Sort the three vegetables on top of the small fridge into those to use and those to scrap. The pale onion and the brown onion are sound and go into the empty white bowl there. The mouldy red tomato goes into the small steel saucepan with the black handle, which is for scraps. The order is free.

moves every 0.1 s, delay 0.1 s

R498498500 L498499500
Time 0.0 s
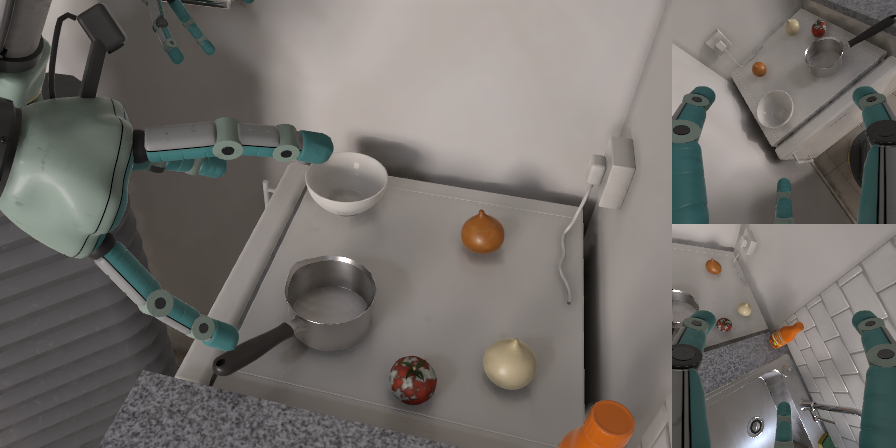C542 R482574334579555527542484411142t500418647i571541647m429541647e447526385 L449616488566565462451500413142t500582647i571459647m429459647e368527537

R498496501 L498496500
R498489501e502492501 L498489500e501492501
R498479501e501482502 L499479501e500482501
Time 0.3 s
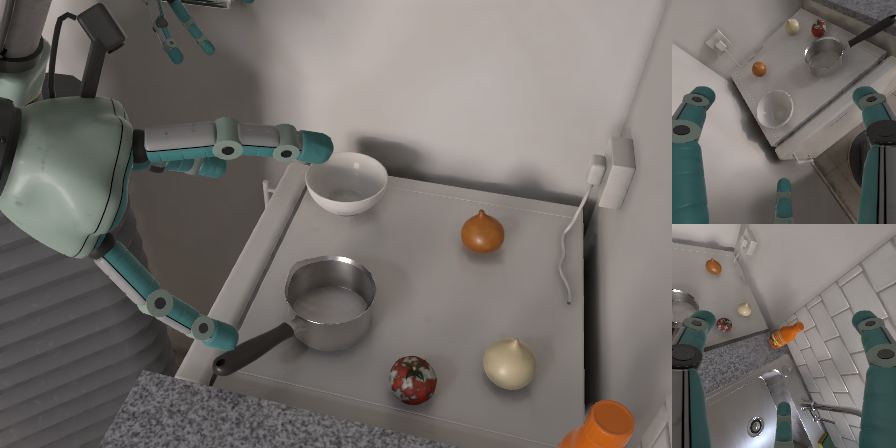C542 R482574334579555527542484411142t500418647i571541647m429541647e447526385 L449616488566565462451499413142t500582647i571459647m429459647e368527537

R498469500e501473502 L499469501e499473501
R498464500e500469502 L499464501e499469500
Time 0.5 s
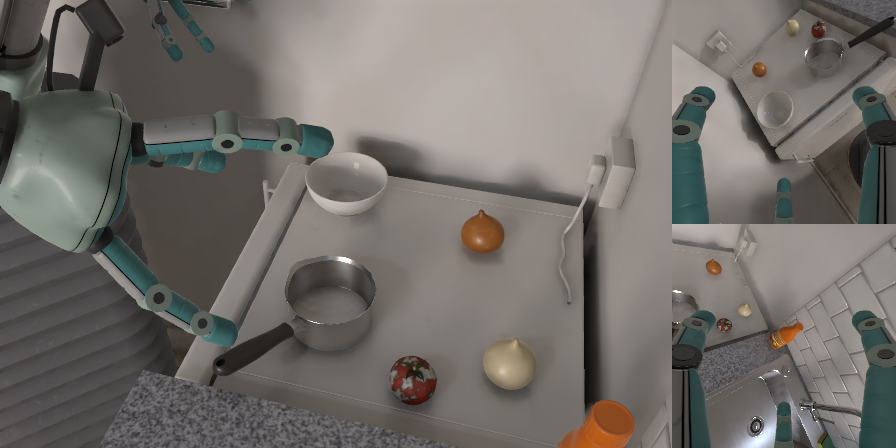C542 R482572334579555528542484411142t500418647i571541647m429541647e447524385 L449613488566565462451499413142t500582647i571459647m429459647e367525536

R498464500e501470502 L498465500e499469500
R498467500e502471501 L498468500e501471501
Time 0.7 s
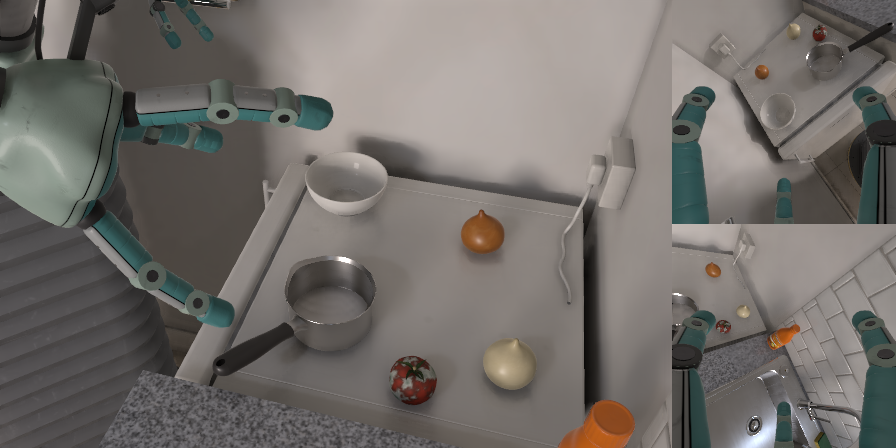C542 R482566334579555527542484411142t500418647i571541647m429541647e447519385 L449608488566565462451500413142t500582647i571459647m429459647e367520536

R498470500e503472501 L498471500e502472501
R498475501e504473500 L498476501e506474502
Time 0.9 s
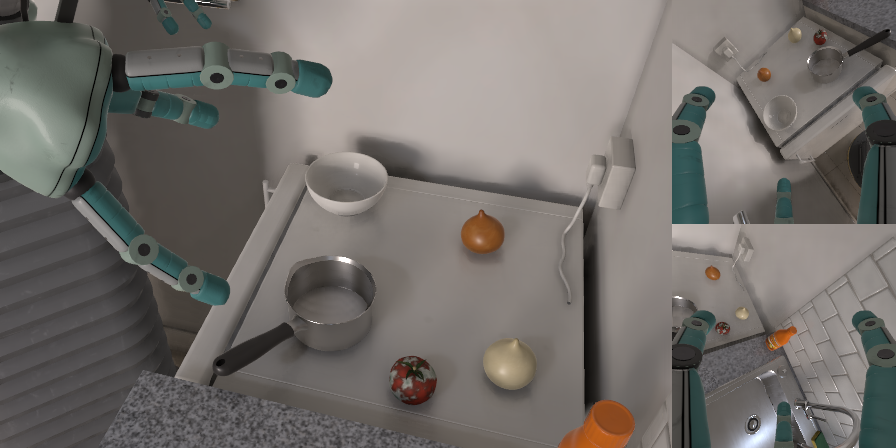C542 R482561334579555527542484411142t500418647i571541647m429541647e446515386 L449603488566565462451499413142t500582647i571459647m429459647e366516536

R498483501e504479500 L498483501e508480502
Le507489502
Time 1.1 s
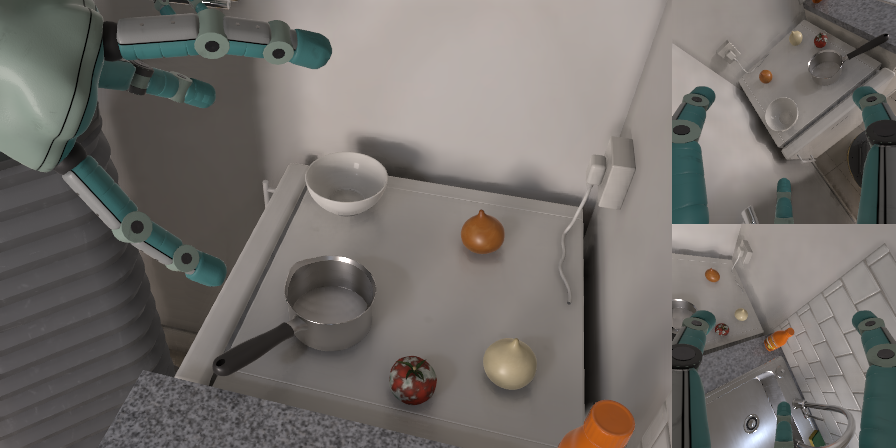C542 R482557334579555527542484411142t500418647i571541647m429541647e447510385 L449599488566565462451500413142t500582647i571459647m429459647e367511536

hold
hold
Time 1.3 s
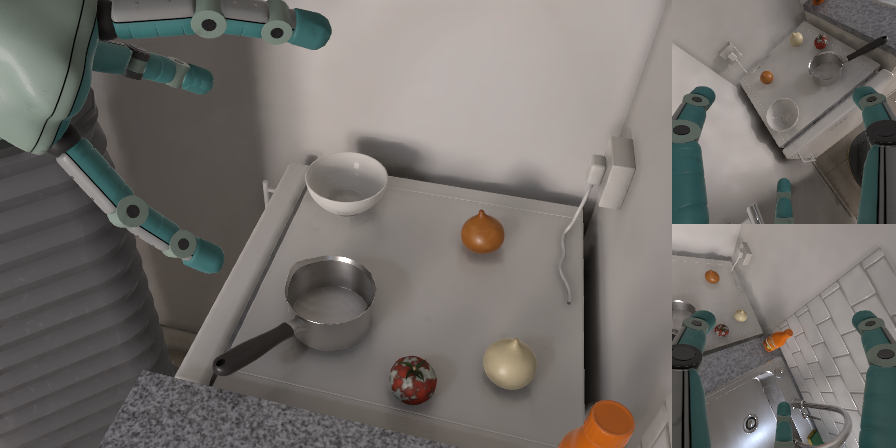C542 R482555334579555527542484411142t500418647i571541647m429541647e447507385 L449597488566565462451499413142t500582647i571459647m429459647e368508537

hold
hold
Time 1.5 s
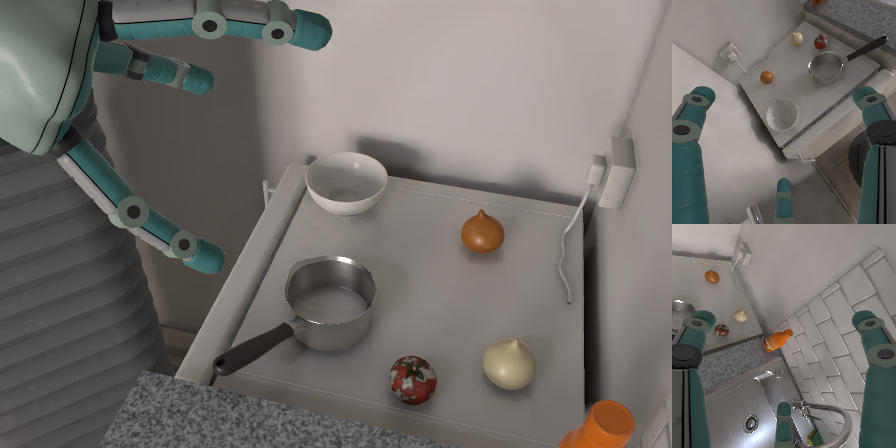C542 R482555334579555528542484411142t500418647i571541647m429541647e447507385 L449597488566565462451499413142t500582647i571459647m429459647e368508537

L498498500
R498498500t500502500i498499500m502499500
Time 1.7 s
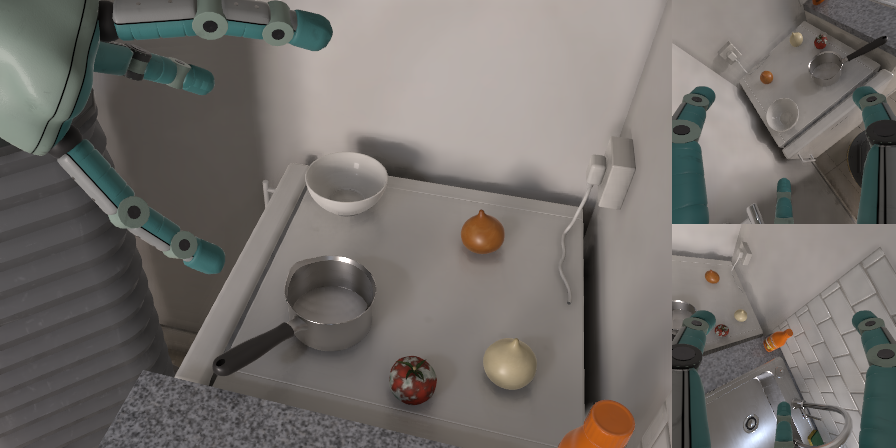C542 R482555334579555528542484411142t500418647i571541647m429541647e447507385 L449597488566565462451499413142t500582647i571459647m429459647e368508537

R500509499499500500500t500511500i491495500m509495500
R501523497498499501500t500512500i490494500m510494500
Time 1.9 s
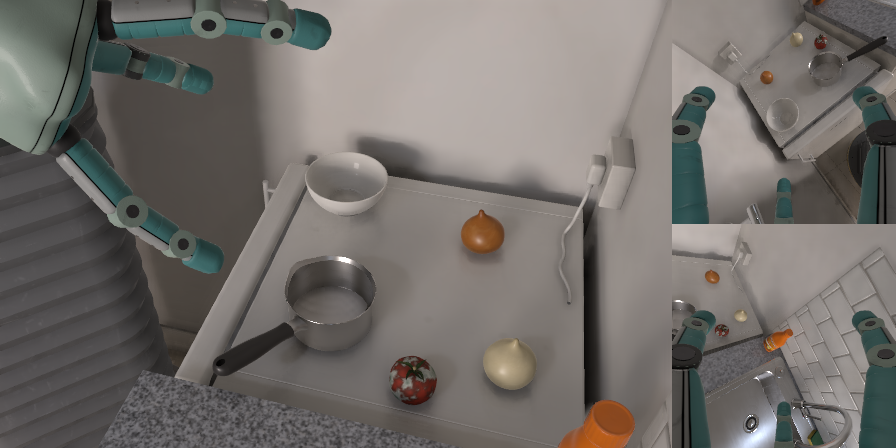C542 R482555334579555527542484411142t500419647i570541647m430541647e447507385 L449597488566565462451499413142t500582647i571459647m429459647e368508537

R503540494497499501500t500510500i491495500m509495500
R504552493496498502500t500507499i491495499m509495499
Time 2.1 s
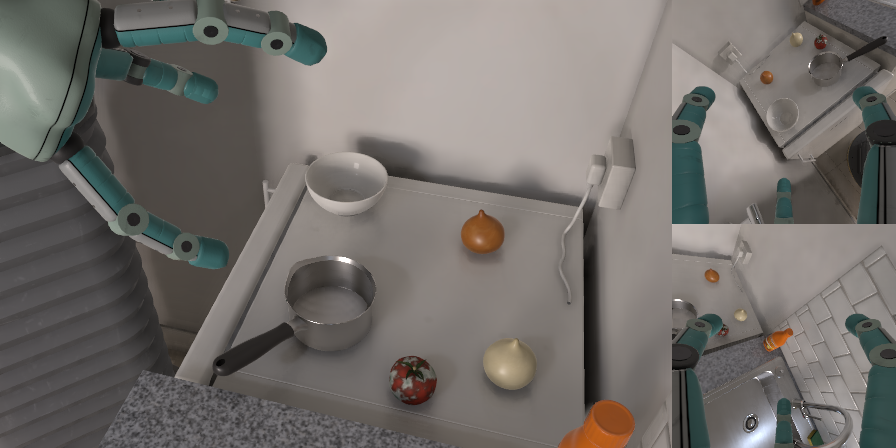C542 R483557334579555527542484411129t500427647i563536647m437536647e448508384 L449597488566565462451499413142t500582647i571459647m429459647e368508537

R505562492495498502500t500506500i491495500m509495500
R505568493494497503500t500505500i491495500m509495500
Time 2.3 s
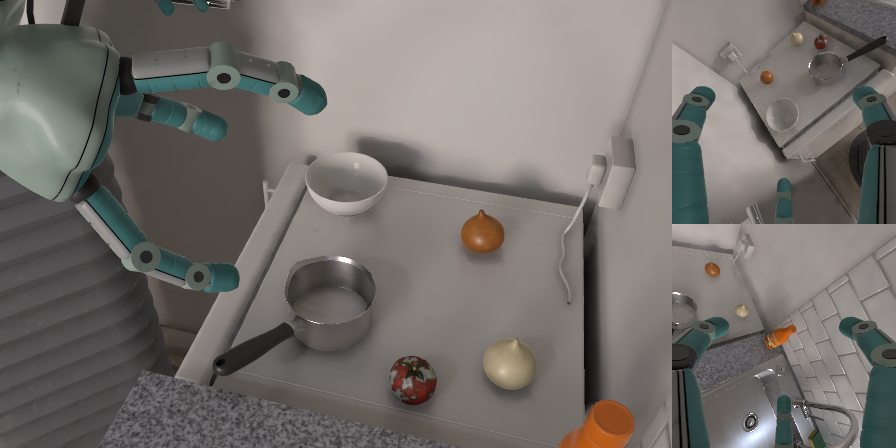C542 R483565333578556527543482411119t500432647i559534647m441534647e452511382 L449597488566565462451499413142t500582647i571459647m429459647e368508537

R506571494493497504500t500506500i490494500m510494500e533535481
R506572496493497504500t500507500i490494500m510494500
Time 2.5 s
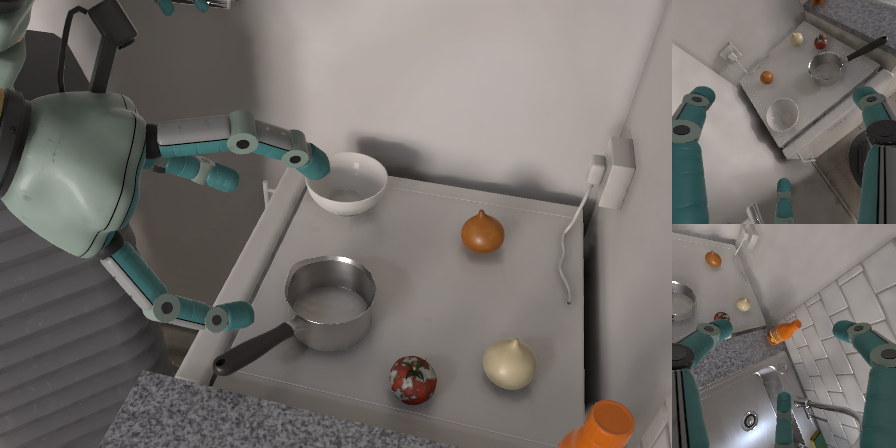C542 R485575332577558526545480413108t500435647i553531647m447531647e456515379 L449597488566565462451499413142t500582647i571459647m429459647e368508537

R507572498492496504500t500508500i492495500m508495500
R508572500492496504500t500508500i496498500m504498500
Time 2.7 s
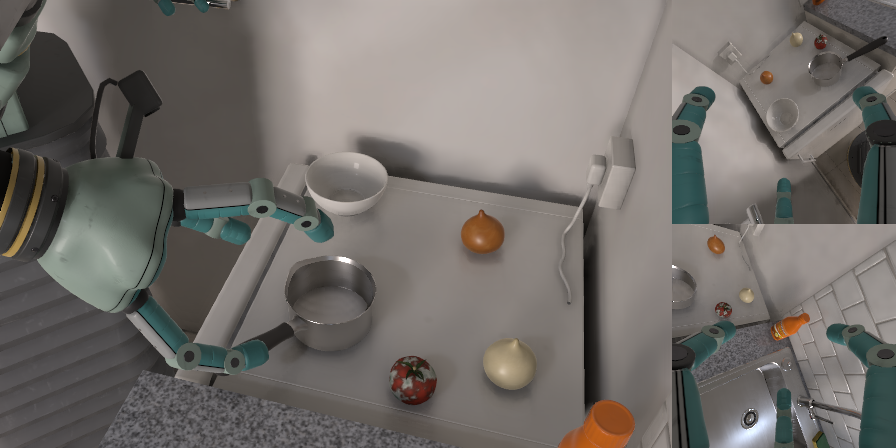C542 R486587331575561526547478414096t500439647i547527647m453527647e461520375 L449597488566565462451499413142t500582647i571459647m429459647e368508537

R508572503491496505500t500508500i498499500m502499500
R509572505491496505500t500498500i497498500m503498500
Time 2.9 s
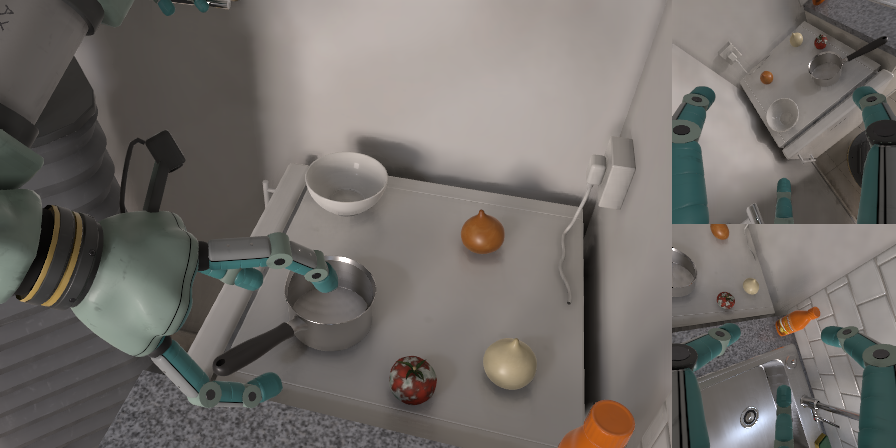C542 R487598331574563525549476416088t500444647i543525647m457525647e466527373 L449597488566565462451499413142t500582647i571459647m429459647e368508537

R509572509491496505500t500507500i484491498m515491498
R510571512491496505500t500503500i499500500m501500500e531552507
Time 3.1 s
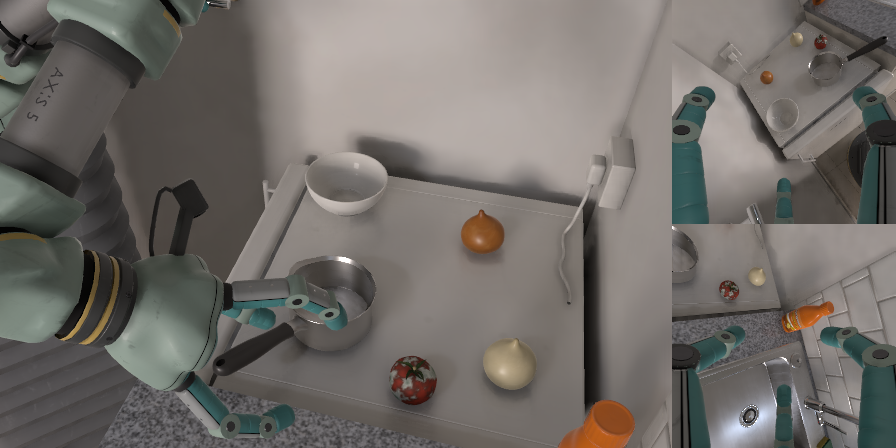C542 R489609331571566524552473419084t500447647i543525647m457525647e472535372 L449597488566565462451500413142t500582647i571459647m429459647e368508537

R511570516491496505500t500510499i492496498m508496498
R512568520491496505500t500501500i508504501m493504501
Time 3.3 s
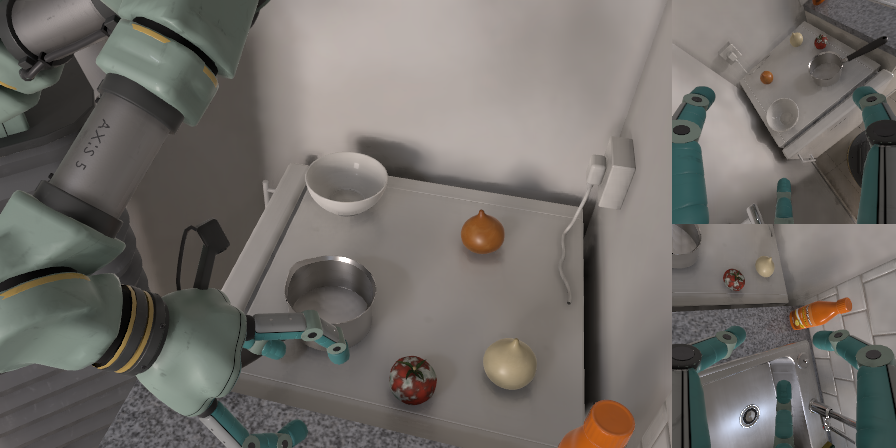C542 R491621333569569522554471421070t500450647i534520646m465520646e477543372 L449597488566565462451499413142t500582647i571459647m429459647e368508537

R514567525491496504500i506503500
R515565531491496504500
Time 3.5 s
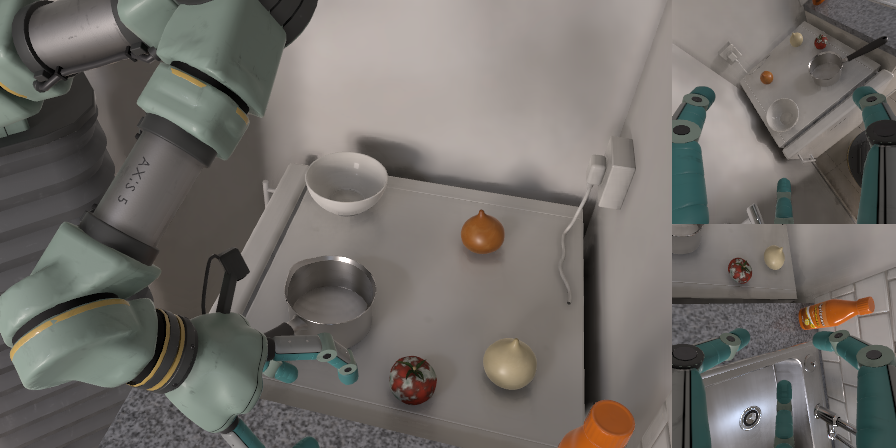C542 R493632335567572520557469424070t500454646i535521646m464521646e481550374 L449597488566565462451499413142t500582647i571459647m429459647e368508537

R517561537491496504500
R517557543491497505500
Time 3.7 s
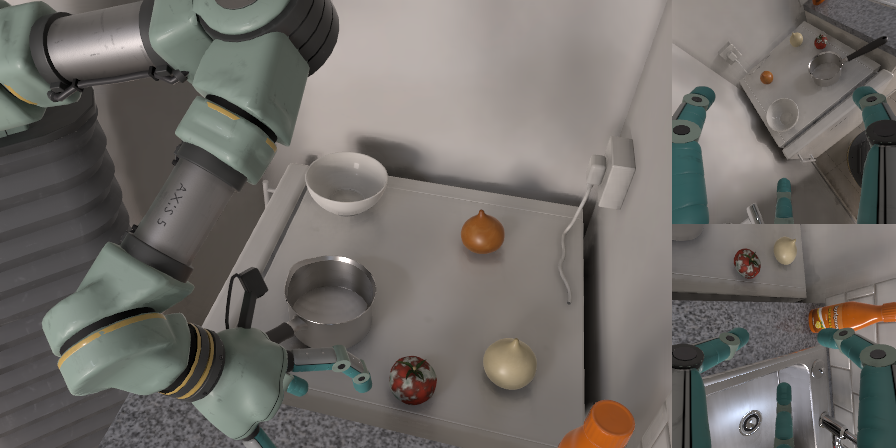C542 R496642339565574518559466427079t500452647i541524646m459524647e485559379 L449597488566565462451500413142t500582647i571459647m429459647e368508537

R518551549492497505500e511551569
R518546555492497505500
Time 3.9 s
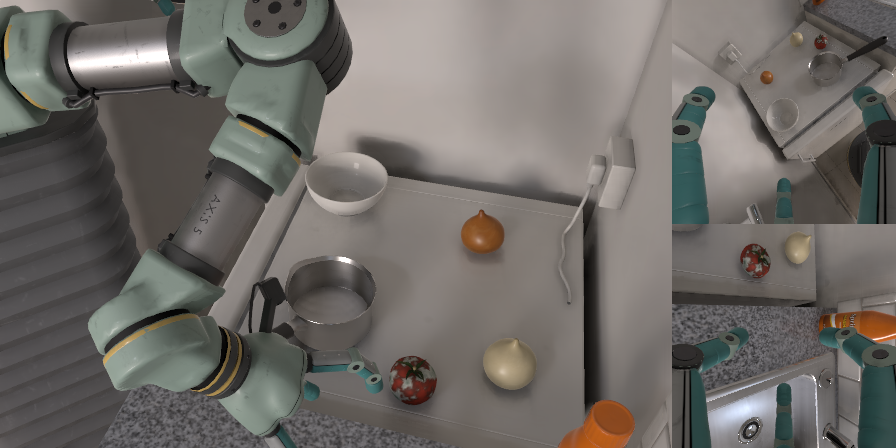C542 R499652345563576516561464430080t500451647i542524646m459524647e488568387 L449597488566565462451500413142t500582647i571459647m429459647e368508537

R519539560493496504500
R520533563493496503500
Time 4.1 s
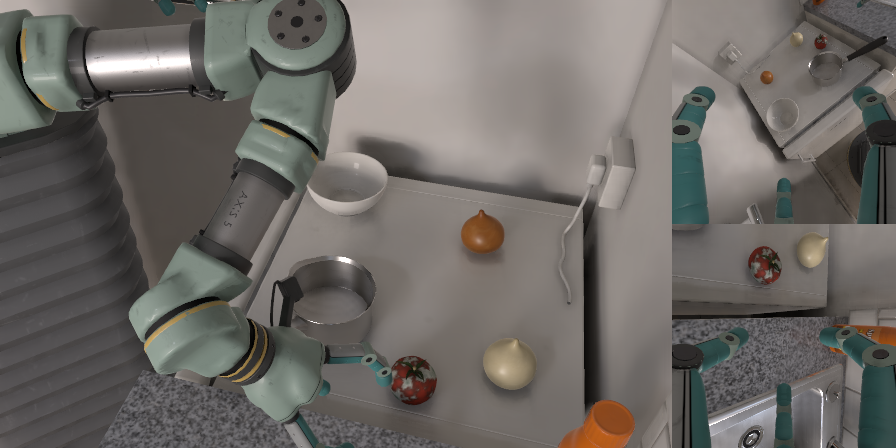C542 R502660353560579514564463432081t500451647i542524646m458524647e490575398 L449597488566565462451499413142t500582647i571459647m429459647e368508536

R521526562494497503500
R521521559495498502500e478521577
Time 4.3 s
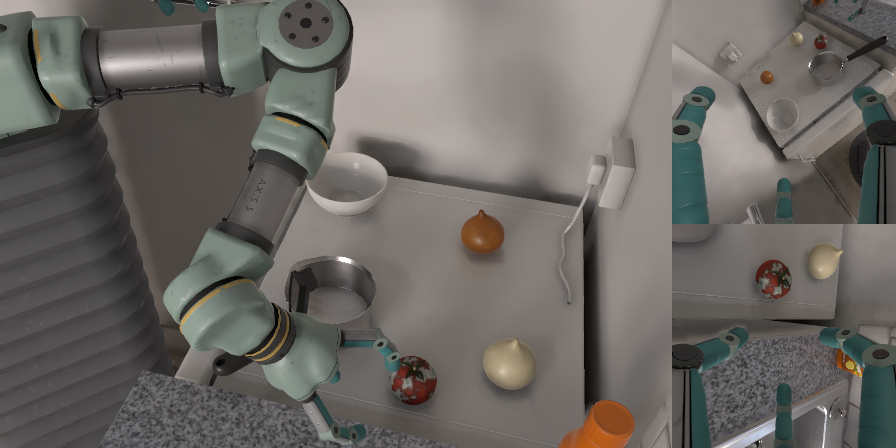C542 R505665362558580512566462435081t500451647i542524646m458524647e489581411 L449597488566565462451499413142t500582647i571459647m429459647e368508536

R519517549496498502500e479514561
R517515537497499501500e482512545
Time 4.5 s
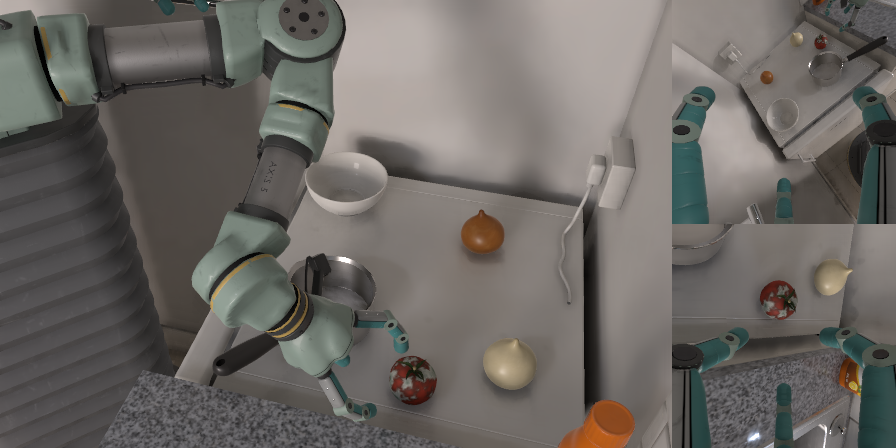C542 R509670371557582510567461437081t500451647i542524646m458524647e486585424 L449597488566565462451499413142t500582647i571459647m429459647e368508536

R511511522498499501500e488509528
R506506511e493506516
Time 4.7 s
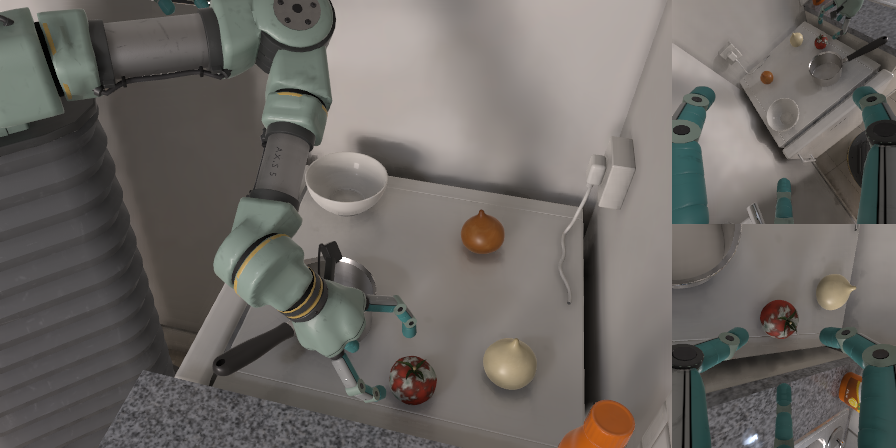C542 R511672378556582509568461439081t500451647i542524646m458524647e483587432 L449597488566565462451499413142t500582647i571459647m429459647e368508536

Re497502507
hold
